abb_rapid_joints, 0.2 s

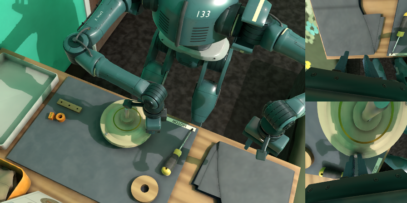R joints 81 11 -90 94 -98 90 -33, 409 26 73, -1 -1 -100, -90 -44 1, 10. L joints 104 75 -94 110 -83 97 -159, 401 363 191, 0 0 -100, -26 -97 0, 40. Torso joints 330. Base. Camera 938 228 1104, -51 -20 -83, -42 91 4
T_ROB_R: MoveAbsJ [81.2,10.8,-89.7,93.9,-98.4,90.0,-32.8], vmax, fine, tool0;
T_ROB_R: g_MoveTo 10.0;
T_ROB_L: MoveAbsJ [104.2,74.5,-94.5,110.3,-83.1,97.3,-158.8], vmax, fine, tool0;
T_ROB_L: g_MoveTo 40.3;
Set_torso [329.9];
Set_base [0.0,0.0,0.0];

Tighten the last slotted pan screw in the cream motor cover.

T_ROB_R: MoveAbsJ [80.1,10.5,-88.4,93.0,-99.4,91.1,-3.6], vmax, fine, tool0;
T_ROB_R: g_MoveTo 8.0;
Set_base [0.0,-0.1,0.0];
